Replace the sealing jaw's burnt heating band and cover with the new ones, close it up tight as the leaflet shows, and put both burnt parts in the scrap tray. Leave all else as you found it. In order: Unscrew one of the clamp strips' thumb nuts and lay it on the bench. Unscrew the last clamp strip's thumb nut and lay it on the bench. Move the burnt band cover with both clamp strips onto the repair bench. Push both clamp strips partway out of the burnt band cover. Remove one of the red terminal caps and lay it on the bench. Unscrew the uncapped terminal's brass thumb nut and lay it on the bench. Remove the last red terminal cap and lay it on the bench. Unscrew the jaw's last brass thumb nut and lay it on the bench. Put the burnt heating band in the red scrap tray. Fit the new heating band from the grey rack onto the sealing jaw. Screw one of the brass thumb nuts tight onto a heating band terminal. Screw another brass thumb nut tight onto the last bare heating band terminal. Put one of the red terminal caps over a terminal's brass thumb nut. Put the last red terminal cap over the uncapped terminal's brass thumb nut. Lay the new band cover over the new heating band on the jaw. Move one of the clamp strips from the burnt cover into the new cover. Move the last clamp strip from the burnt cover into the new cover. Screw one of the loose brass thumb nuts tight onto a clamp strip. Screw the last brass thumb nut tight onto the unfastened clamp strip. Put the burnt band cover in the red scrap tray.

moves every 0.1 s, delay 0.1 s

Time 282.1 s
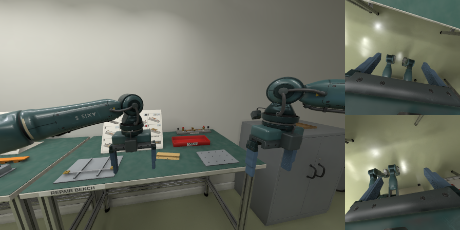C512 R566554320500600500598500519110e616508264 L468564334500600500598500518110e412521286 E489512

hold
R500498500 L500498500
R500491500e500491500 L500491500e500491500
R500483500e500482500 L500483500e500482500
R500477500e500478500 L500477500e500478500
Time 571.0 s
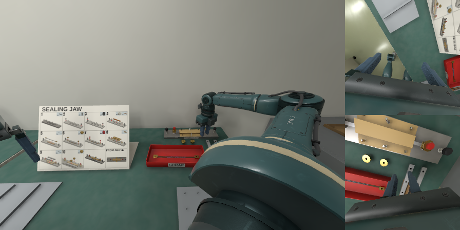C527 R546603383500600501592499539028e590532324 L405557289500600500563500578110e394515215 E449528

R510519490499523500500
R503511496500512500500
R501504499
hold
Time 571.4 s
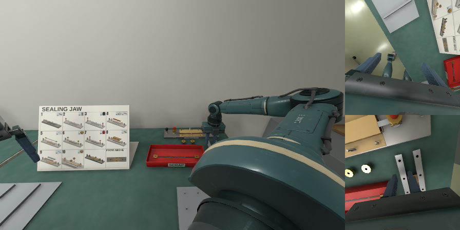C527 R552611377500600500600500500028e593529320 L405557289500600500563500578110e394515215 E449528

hold
R500506500499499500500
R500511500
R500511500500499500500
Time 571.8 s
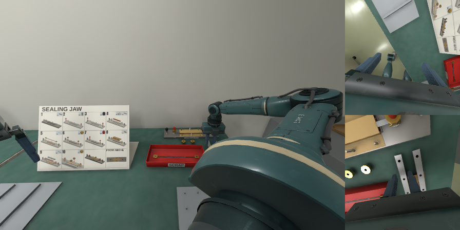C527 R552612378500600500600500501028e592530320 L405557289500600500563500578110e394515215 E449528

R500509500500499500500
R500506500
hold
hold
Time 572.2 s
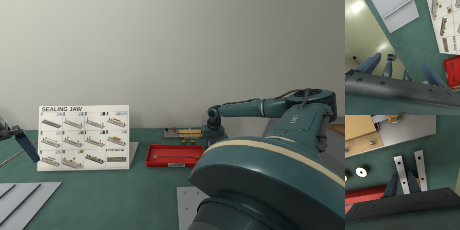C527 R552616378500600500600500501028e592530322 L405557289500600500563500578110e394515215 E449528

R500500500500500500481
hold
hold
hold
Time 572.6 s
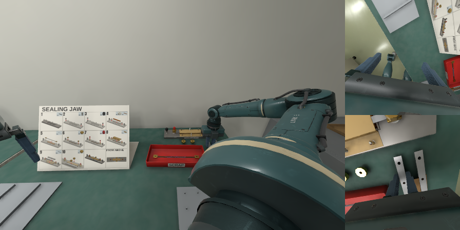C527 R552616378500600500600500501018e591530322 L405557289500600500563500578110e394515215 E449528

hold
hold
R500493500500501500500
R500485500500504500500
R498477502500517500500
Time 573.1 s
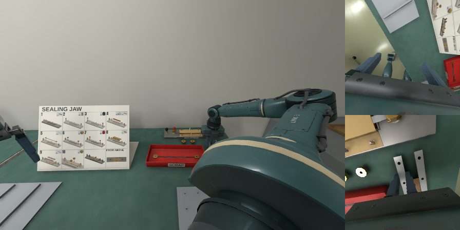C527 R552615378500600500600500501017e592530321 L405557289500600500563500578110e394515215 E449528

R494471506500532500500
R488469515501542500500
R482472523501547499500e490511516
R476483529500549499500e483519525
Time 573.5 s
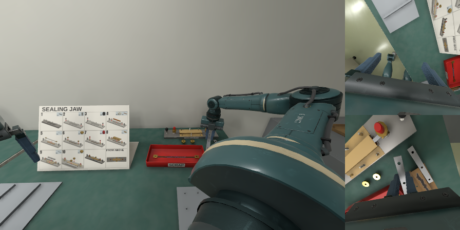C527 R549603381500600500591500459017e591529321 L405557289500600500563500578110e394515215 E449528

R472493532501550500500e477521529
R473504531501548500500e476524527
R478512527501543500500
R485515518501533500500
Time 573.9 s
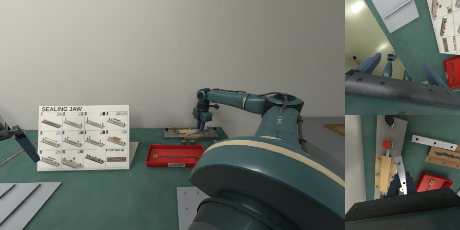C527 R538599394500600500538500408017e582539333 L405557289500600500563500578110e394515215 E449528

R493515509501522500500
R498509503501511500500
hold
hold
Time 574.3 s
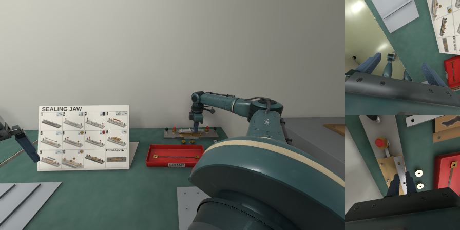C527 R534605399500600500503500400017e577543338 L405557289500600500563500578110e394515215 E449528

hold
R499502500501500501500
R499504500502500501500
R500506500
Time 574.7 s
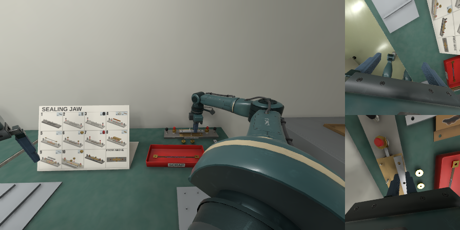C527 R533605399499600501502501400017e577543337 L405557289500600500563500578110e394515215 E449528

R500507500
hold
R500501500
hold
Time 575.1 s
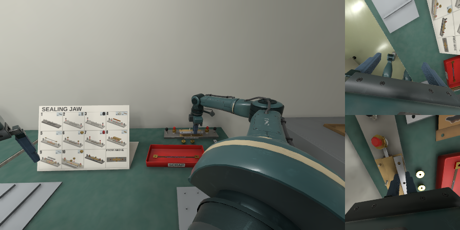C527 R533608399499600502503502400017e577543337 L405557289500600500563500578110e394515215 E449528

hold
R500503500
R500507500
R500507500
R500504500
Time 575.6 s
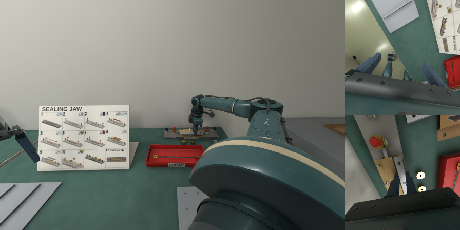C527 R533610399499600502503502400017e577543337 L405557289500600500563500578110e394515215 E449528

hold
hold
hold
R500500500500500500510
R500500500500500500508
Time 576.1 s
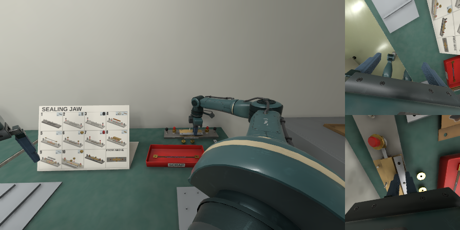C527 R533610399499600502503502400017e577543337 L405557289500600500563500578110e394515215 E449528

hold
hold
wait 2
R502494498500494500503
R505489496500486500500
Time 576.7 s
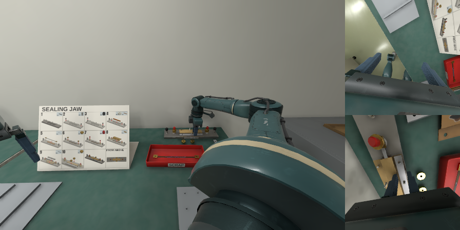C527 R533610399499600502503502400025e577543338 L405557289500600500563500578110e394515215 E449528

R515486490500475499500
R525486484499465499500
R532491479499458499500
R535496476499453500500
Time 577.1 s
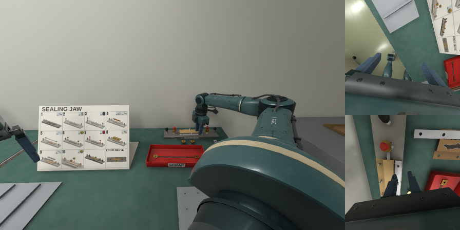C527 R540605395499600502539502408028e583538333 L405557289500600500563500578110e394515215 E449528

R537500475499451500500
R536504475499452499500
R532509477499455499500e515490477
R528513481498459500500
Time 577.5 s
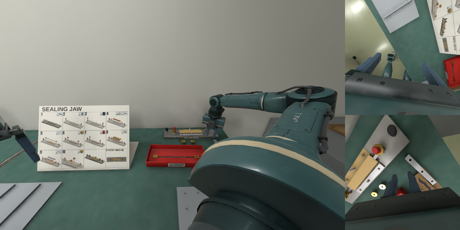C527 R556605384500600501590501457028e592528321 L405557289500600500563500578110e394515215 E449528

R519514488499469500500
R509513494499479500500
R503508498499489500500
R501503500
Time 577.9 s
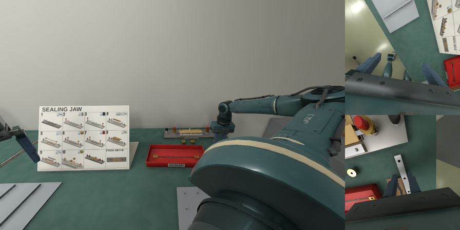C527 R565611378500600500600500504028e595527316 L405557289500600500563500578110e394515215 E449528

hold
hold
R499505500500501499500
R499510499
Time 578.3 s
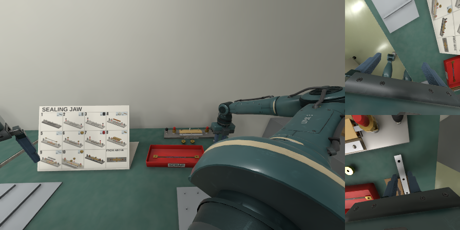C527 R565612378500600500600500507028e595527316 L405557289500600500563500578110e394515215 E449528

R499511499
R500508500501500500500
R500505500
R500503500
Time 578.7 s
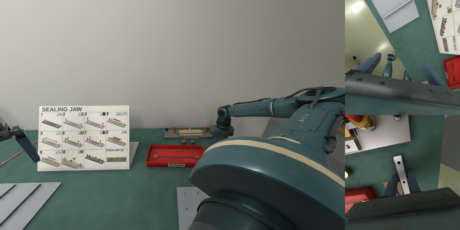C527 R565616378500600500600500506028e594528317 L405557289500600500563500578110e394515215 E449528

hold
hold
R500500500500500500481
hold
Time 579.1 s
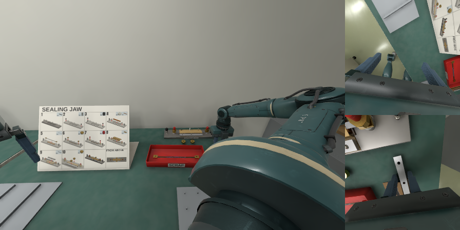C527 R565616378500600501600500506028e594528317 L405557289500600500563500578110e394515215 E449528

hold
hold
hold
hold
R500493500500501500500
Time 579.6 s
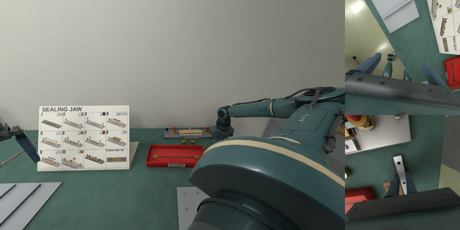C527 R565616378500600501600500506017e594528317 L405557289500600500563500578110e394515215 E449528

R499484501500504500500
R495474505500515500500
R490467511500527500500
R482466522500535500500
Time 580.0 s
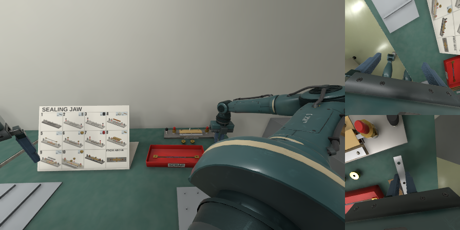C527 R563608380500600501599500490017e594527316 L405557289500600500563500578110e394515215 E449528

R473471531500540500500
R467479537501542500500
R464487540501543500500
R463496541501543500500
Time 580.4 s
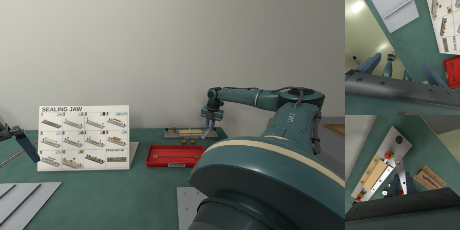C527 R551596394500600500575500434017e588531326 L405557289500600500563500578110e394515215 E449528

R465504540501542500500
R469512535501538500500
R475518528502533500500
R485519518502525500500
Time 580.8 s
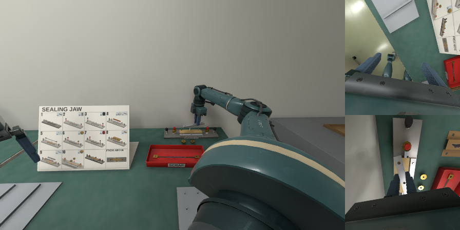C527 R536599409499600499524500403017e571547341 L405557289500600500563500578110e394515215 E449528

R494516509501516500500
R499509503501508500500
hold
R500500500
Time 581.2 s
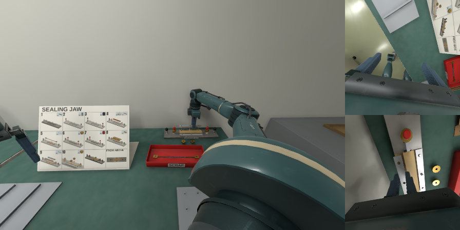C527 R533605413499600501502501400017e565552344 L405557289500600500563500578110e394515215 E449528

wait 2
R500503500
R500506500
R500507500
R500506500
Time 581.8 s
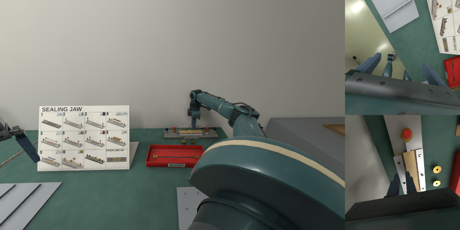C527 R533606413499600501503501400017e565552344 L405557289500600500563500578110e394515215 E449528

R500504500
hold
hold
hold
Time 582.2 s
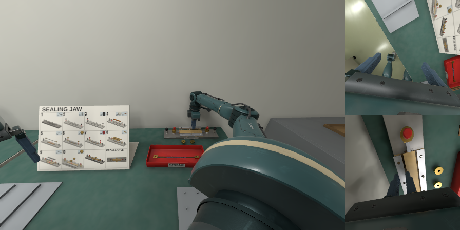C527 R533608413499600501503501400017e565552344 L405557289500600500563500578110e394515215 E449528

R500503500
R500506500
R500506500
R500503500
R500501500
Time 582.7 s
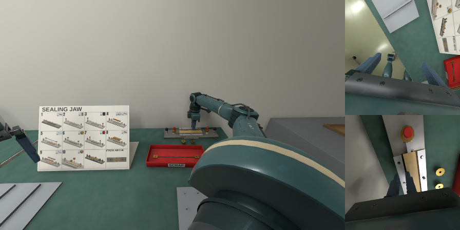C527 R533610413499600501503501400017e565553344 L405557289500600500563500578110e394515215 E449528

hold
hold
R500500500500500500510
R500500500500500500508
hold
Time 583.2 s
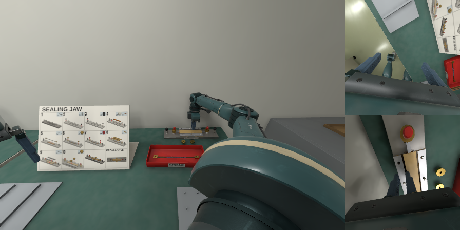C527 R533610413499600501503501400020e565553344 L405557289500600500563500578110e394515215 E449528

hold
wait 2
R499494498500488500509
R499487495500474500500
R498486487500461500500
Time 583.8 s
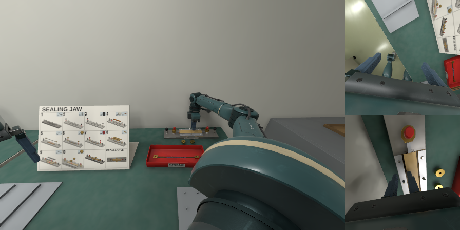C527 R533609413499600501510501401027e565553344 L405557289500600500563500578110e394515215 E449528

R497489479499451500500
R496493475499446500500
R496497474500445500500
R496500473500444499500
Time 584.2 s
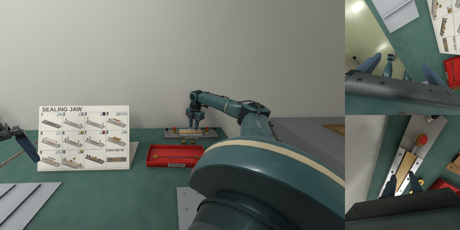C527 R532604405499600501572501431034e572547341 L405557289500600500563500578110e394515215 E449528

R495502473499444499500
R495505473498445500500e513489491
R496508475498447500500e511492491
R497509481499454500500e507495494
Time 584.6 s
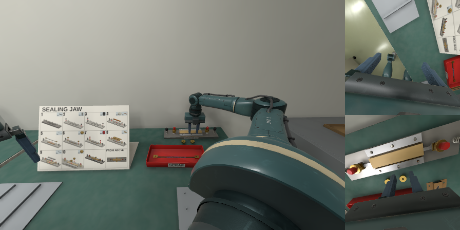C527 R530605393500600501600500510034e579540336 L405557289500600500563500578110e394515215 E449528

R498510487499464500500
R499506493499480500500
hold
R500500500500499500500
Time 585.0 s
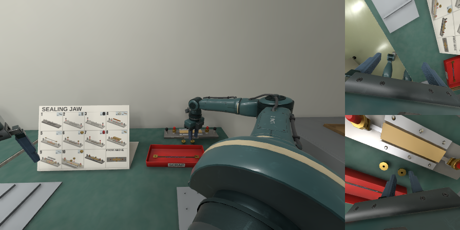C527 R529609386500600500580500559034e581539334 L405557289500600500563500578110e394515215 E449528

hold
hold
R499508500
R499515500
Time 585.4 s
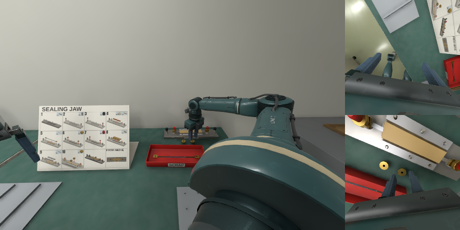C527 R529609386500600500580500560034e581539334 L405557289500600500563500578110e394515215 E449528

R499516500
R500513500
R500509500
R500504500500500501500
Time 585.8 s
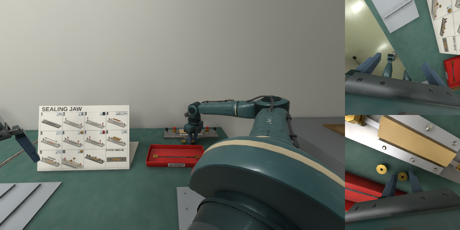C527 R528616386500600500580500560034e580540335 L405557289500600500563500578110e394515215 E449528

hold
hold
R500500500
R500500500500500500485
hold
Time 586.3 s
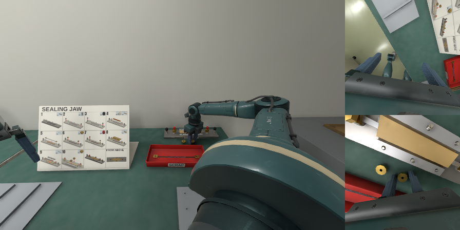C527 R528616386499600500580501560034e580540335 L405557289500600500563500578110e394515215 E449528

hold
hold
hold
R500500500500500500493
R500500500500500500504
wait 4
R500496500500492500500
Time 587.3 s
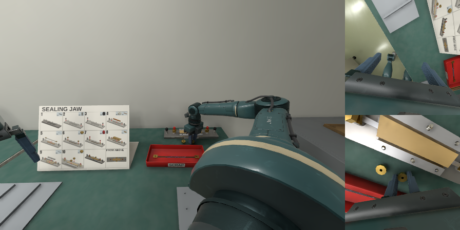C527 R528616386499600500580501560025e580540335 L405557289500600500563500578110e394515215 E449528

R500490501500481500500
R500486502500468500500
R500484504500456500500
R500484507500450500500
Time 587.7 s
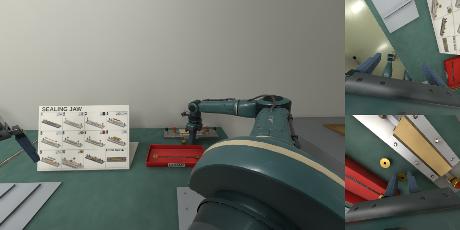C527 R528612387500600500552500585025e580539335 L405557289500600500563500578110e394515215 E449528

R500484509500448500500
R500487512500447500500
R500489514499447500500
R500492516499447500500
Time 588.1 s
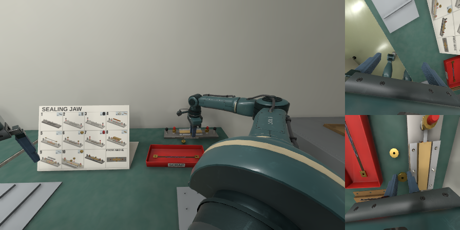C527 R528605392500600500475500597025e579540336 L405557289500600500563500578110e394515215 E449528

R500495517500448500500
R500500515501454500500
R500503511500463500500
R500502506500478500500
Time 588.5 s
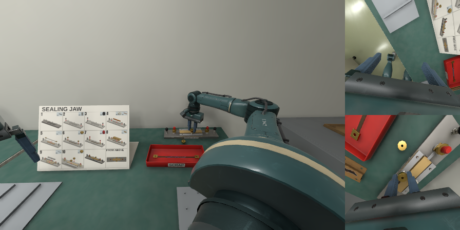C527 R528604398500600500417500555025e575544339 L405557289500600500563500578110e394515215 E449528

hold
hold
hold
R500503500
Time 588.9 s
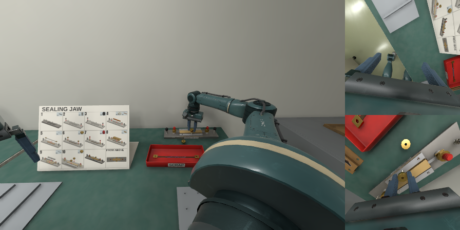C527 R528604399500600500410500544025e574545340 L405557289500600500563500578110e394515215 E449528

R499506499
R499507499
R499506500
R500504500
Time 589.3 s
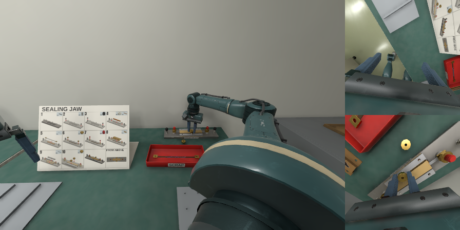C527 R528606399500600500410500544025e574546340 L405557289500600500563500578110e394515215 E449528

hold
hold
R500499500500499500500
hold
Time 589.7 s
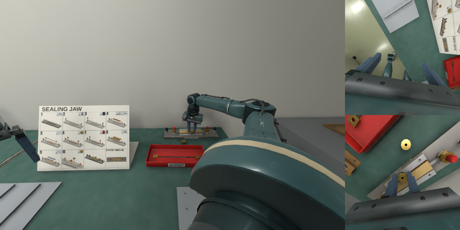C527 R528607399500600500410500544025e574546340 L405557289500600500563500578110e394515215 E449528

hold
R500503500
R500505500
R500504500
